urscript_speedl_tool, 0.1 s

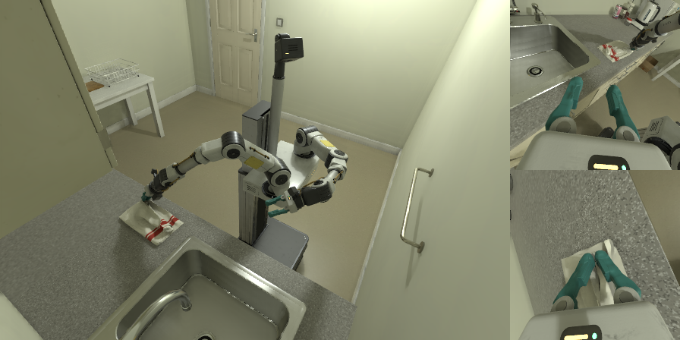R -470 883 812, -67 74 6, 58 47 66, 2. L 82 724 628, -93 35 -13, -16 -4 99, 36. Camera 1837, 2 65 76, 100 -3 0

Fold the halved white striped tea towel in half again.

speedl(in_tool([-0.006, 0.008, 0.005, 0.00, 0.00, 0.00]), a=5) # right
rq_move(255) # right
speedl(in_tool([0.000, 0.000, 0.000, 0.00, 0.00, 0.00]), a=5) # left
rq_move(128) # left
